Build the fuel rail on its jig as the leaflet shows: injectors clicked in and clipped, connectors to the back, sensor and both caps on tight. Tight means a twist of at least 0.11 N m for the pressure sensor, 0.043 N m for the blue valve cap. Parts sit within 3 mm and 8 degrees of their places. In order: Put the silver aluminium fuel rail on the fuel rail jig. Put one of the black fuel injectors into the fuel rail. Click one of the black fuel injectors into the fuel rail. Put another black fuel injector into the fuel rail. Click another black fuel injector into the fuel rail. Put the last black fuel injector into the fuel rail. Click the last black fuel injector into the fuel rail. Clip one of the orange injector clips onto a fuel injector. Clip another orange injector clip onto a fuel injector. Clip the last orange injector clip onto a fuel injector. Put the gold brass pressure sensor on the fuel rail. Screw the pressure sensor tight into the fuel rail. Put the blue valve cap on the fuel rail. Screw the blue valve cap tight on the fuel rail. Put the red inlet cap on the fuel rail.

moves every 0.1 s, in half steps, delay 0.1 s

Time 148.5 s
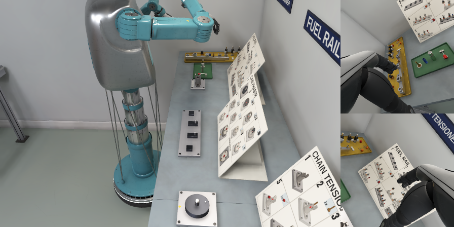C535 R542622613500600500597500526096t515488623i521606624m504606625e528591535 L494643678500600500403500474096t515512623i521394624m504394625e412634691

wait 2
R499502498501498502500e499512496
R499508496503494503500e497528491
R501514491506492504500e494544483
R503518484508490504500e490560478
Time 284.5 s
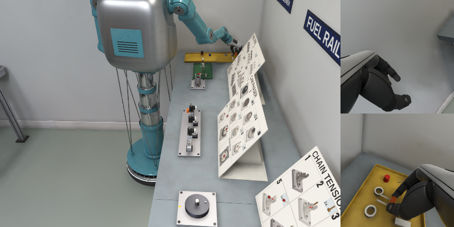C535 R611695714509594533596500472004t515533624i516560626m507544569e545639642 L441668730500600501468500405021t515478624i515428625m506457574e385654664

R478406493500502500500m500500497
R457416486
R431432480500502500500
R410454473t502514496m500500497
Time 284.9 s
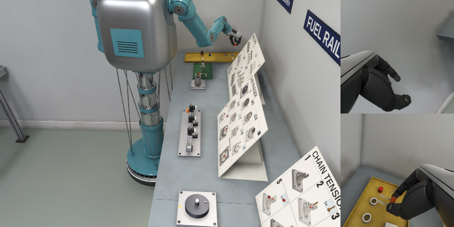C535 R607678713510594533596500472004t515533624i516559626m507544566e544641639 L441668730500600501468500405021t515478624i515428625m506457574e385654664

R398474468500504500500
R398490468e456530465
R407500471
R429502479498502501500
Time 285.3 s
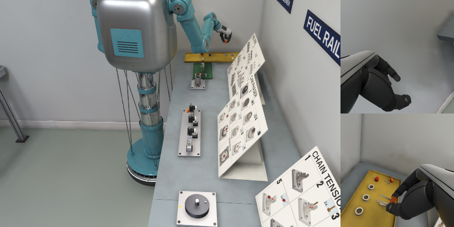C535 R587671706511594534595500470004t515533624i516559626m507544563e535648631 L441668730500600501468500405021t515478624i515428625m506457574e385654664

R455502486
R476502494
hold
R498502501
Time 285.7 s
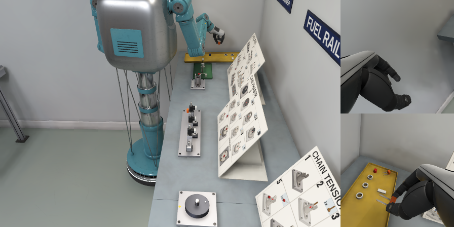C535 R576671703511594533595499469004t515533624i516559626m507544563e530651627 L441668730500600501468500405021t515478624i515428625m506457574e385654664

hold
hold
hold
B499501496
B498503489
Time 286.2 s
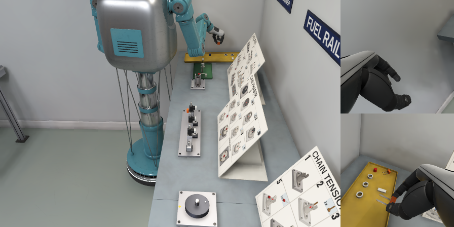C535 R576672702511594533595500469004t515533624i516559626m507544563e530651627 L441668730500600501467500405021t515478624i515428625m506457574e385654664

B497505481
B496506474
B494508467
B493510459
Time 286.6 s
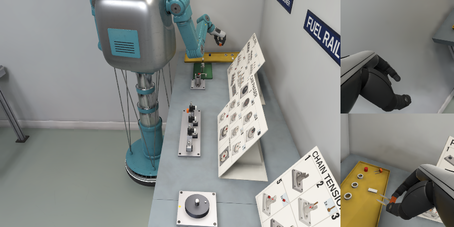C535 R579672692514594532592500462004t515533624i516559626m507544563e527651620 L447668729500600501460500408021t515478624i515428625m506457574e386654668

B492512453
B491513447
B490515441
B490516436
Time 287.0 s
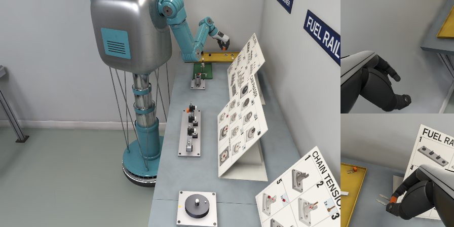C535 R581672668518594529585500447004t515533624i516560626m507544563e518651606 L457668726500600501446500416021t515478624i515428625m506457574e387654676

B489517431
B488518427
B488519424
B488520422
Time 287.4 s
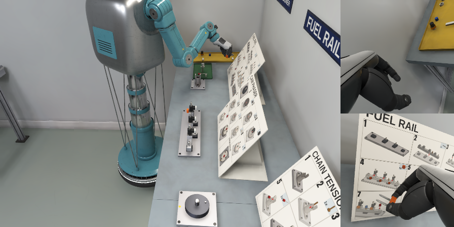C535 R579671636524594524571500430004t515533624i516560626m507544563e504651589 L470668720500600501429500430021t515478624i515428625m506457574e391654686

B487521420
B487521418
B487521417
B487521418
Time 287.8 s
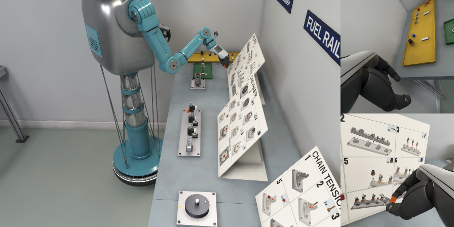C535 R568671601530594518552500414004t515533624i516560626m507544563e484651575 L483668710500600501414500450021t515478624i515428625m506457574e398654697

B487520419
B487520421
B488519423
B488519426
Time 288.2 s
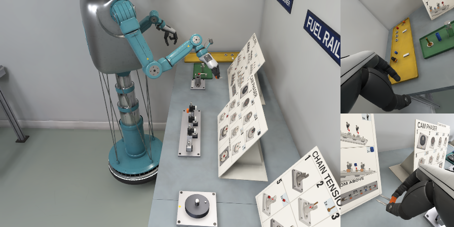C535 R549671571533594510529500404004t515533624i516560626m507544563e461651566 L493668697500600501404500472021t515478624i515428625m506457574e408654705

B489518430
B489516434
B490515439
B491514444
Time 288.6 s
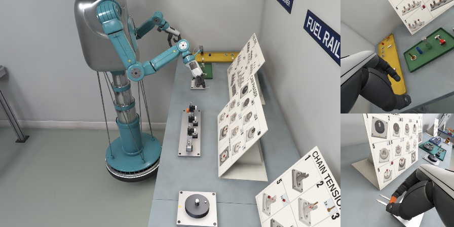C535 R530671552534594504512500401004t515533624i516560626m507544563e445651563 L499668686500600501401500490021t515478624i515428625m506457574e415654709

B492512451
B493510457
B494509464
B495507471
